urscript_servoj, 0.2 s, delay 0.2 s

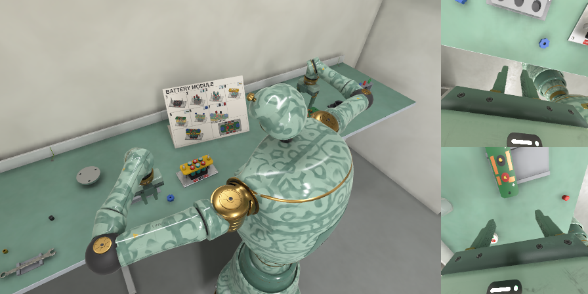R joints 118 100 -105 90 -131 115 -128, 327 -630 140, 1 1 -100, -98 18 0, 84. L joints 105 75 -95 128 128 -110 73, 377 323 148, 0 0 -100, -26 -97 0, 28. Torso joints 315. Base. Camera -180 536 966, 49 -51 -71, -70 -71 2
servoj([2.0541, 1.7430, -1.8349, 1.5654, -2.2854, 2.0119, -2.2310]) # right
rq_move(61) # right
servoj([1.8239, 1.3052, -1.6545, 2.2262, 2.2271, -1.9125, 1.2769]) # left
rq_move(190) # left
set_torso([0.315])
set_base([0.000, 0.000, 0.0000])

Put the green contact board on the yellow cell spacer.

servoj([1.9675, 1.6681, -1.8446, 1.1989, -2.1899, 1.8707, -2.4619]) # right
set_base([0.000, 0.000, 0.0002])
